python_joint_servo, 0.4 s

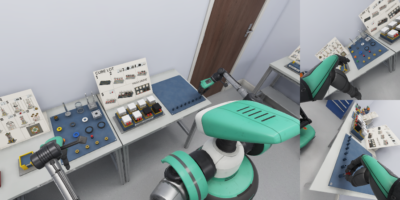R joints 70 62 -57 52 112 -82 -94, 545 -469 65, 11 -3 -99, 25 97 0, 2, tips 16 38 124, 24 55 125, 6 56 125, -10 41 62, -21 39 56. L joints 68 115 -41 96 112 -73 -11, 369 565 332, -1 0 -100, -100 1 1, 96, tips 15 12 123, 21 -106 124, 4 -106 125, -13 -107 122, -28 -104 102. Torso joints 230. Base. Camera -69 468 1017, 57 -39 -72, -52 -85 6
right.servo_j([1.220, 1.077, -0.996, 0.914, 1.959, -1.439, -1.642])
right.gripper.move(0.002)
right.move_thumb(0.016, 0.038, 0.124)
right.move_index(0.024, 0.055, 0.125)
right.move_middle(0.006, 0.056, 0.125)
right.move_ring(-0.010, 0.041, 0.062)
right.move_little(-0.021, 0.039, 0.056)
left.servo_j([1.189, 2.008, -0.720, 1.679, 1.957, -1.277, -0.195])
left.gripper.move(0.096)
left.move_thumb(0.015, 0.012, 0.123)
left.move_index(0.021, -0.106, 0.124)
left.move_middle(0.004, -0.106, 0.125)
left.move_ring(-0.013, -0.107, 0.122)
left.move_little(-0.028, -0.104, 0.102)
torso.move(0.230)
base.move(0.000, 0.000, 0.000)

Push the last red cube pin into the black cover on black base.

right.servo_j([1.317, 1.115, -1.047, 0.961, 1.979, -1.480, -1.584])
right.gripper.move(0.000)
right.move_thumb(0.016, 0.049, 0.120)
right.move_index(0.023, 0.050, 0.123)
right.move_middle(0.006, 0.050, 0.122)
right.move_ring(-0.010, 0.041, 0.058)
right.move_little(-0.021, 0.040, 0.053)
left.servo_j([1.189, 2.008, -0.715, 1.678, 1.957, -1.281, -0.195])
torso.move(0.229)
